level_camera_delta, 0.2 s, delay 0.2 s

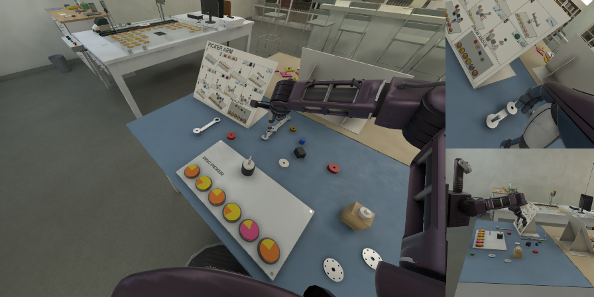R 187 388 441, 1 100 -1, 37 0 93, 49, tips 13 8 105, 20 70 105, 5 70 105, -8 34 55, -18 33 50. Base. Camera 512, 0 78 63, 100 0 0

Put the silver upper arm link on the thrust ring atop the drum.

R544524569501534501501t500500500i500500500m500500500r500500500l500500500 B500500500
